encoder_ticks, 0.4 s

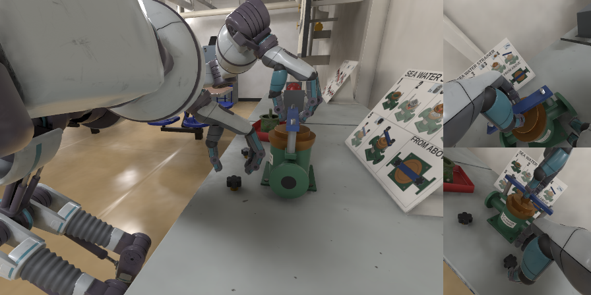R joints 146 44 -99 141 -115 86 -83, 560 -54 71, 0 0 -100, 100 3 0, 55, tips 21 20 153, 30 96 155, 5 96 154. L joints 129 36 -71 116 65 -92 61, 715 13 180, 4 2 -100, -97 24 -3, 26, tips 22 -34 153, 30 -81 155, 5 -81 155. Torso joints 280. Camera 574 -556 323, -8 92 -38, 100 7 -4
3704,2549,925,3653,744,3027,1108,55,21,20,153,30,96,155,5,96,154,3517,2458,1241,3364,2792,1003,2742,26,22,-34,153,30,-81,155,5,-81,155,280

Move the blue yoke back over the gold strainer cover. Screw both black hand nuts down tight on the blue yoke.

3704,2548,925,3653,745,3028,1108,55,21,20,153,30,96,155,5,96,154,3538,2458,1265,3354,2824,987,2719,35,22,-29,153,30,-86,155,5,-87,155,280
